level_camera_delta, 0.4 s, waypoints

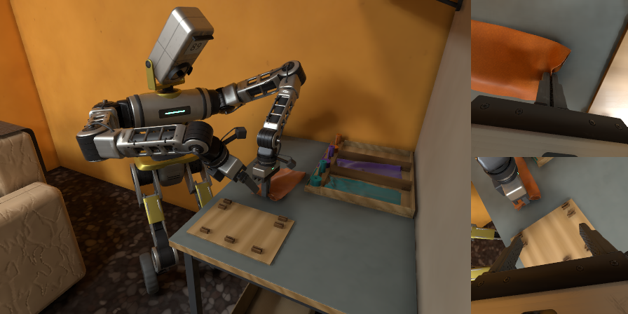R 12 411 693, 47 79 39, 64 0 -77, 100. L 102 566 871, 0 100 0, -58 0 -81, 2. Base. Camera 1321, 0 44 90, 100 1 0

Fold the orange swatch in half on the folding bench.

R500500500 L501493496503500498544 B500500500
